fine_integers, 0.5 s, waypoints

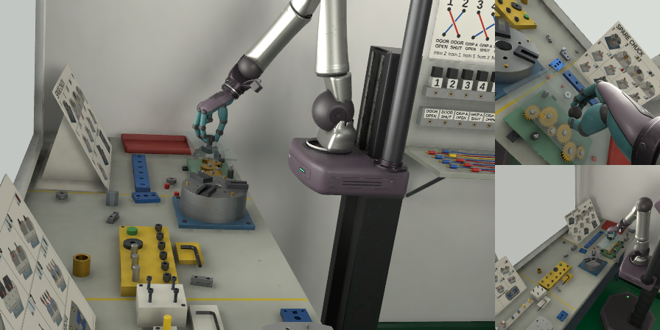R 365 -145 138, 1 1 -100, 98 22 1, 19, tips 16 27 124, 24 61 125, 6 62 125, -10 43 56, -22 42 51. Base. Camera 741 1627 631, -26 -92 -30, -97 23 11
36504,-14526,13780,-19631,-24526,-152,1945,1588,2689,12401,2419,6117,12534,621,6150,12516,-1001,4275,5591,-2166,4169,5099,0,0,0

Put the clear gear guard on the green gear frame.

34290,-16940,10687,-19629,-24504,-97,482,1808,4875,11702,2179,4886,12091,604,5123,12054,-1005,4274,5580,-2113,4127,5132,-18,0,0
